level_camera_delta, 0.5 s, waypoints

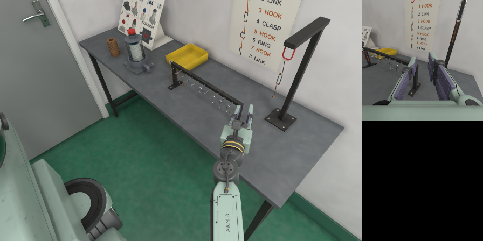R 180 533 500, 37 0 93, 93 -8 -37, 26. Base. Camera 738, -4 75 66, 100 5 0

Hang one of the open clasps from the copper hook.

R396579618500551500500 B500500500
